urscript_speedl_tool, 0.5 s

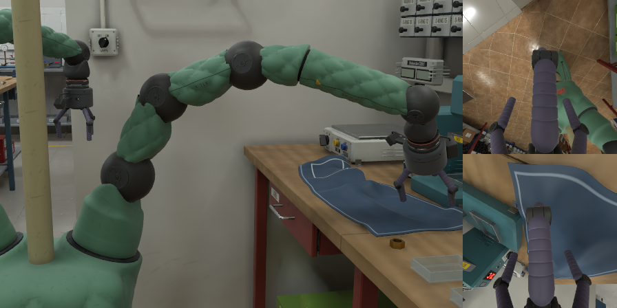R 436 335 1189, 30 85 44, -41 53 -74, 102. L -440 295 1622, 0 100 0, 98 0 18, 102. Camera 1269, 0 21 98, 100 -1 0

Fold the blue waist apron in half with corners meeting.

speedl(in_tool([-0.153, -0.147, -0.065, -0.01, 0.23, 0.43]), a=5) # right
rq_move(0) # right
speedl(in_tool([0.000, -0.002, 0.000, 0.00, 0.00, 0.00]), a=5) # left
rq_move(0) # left
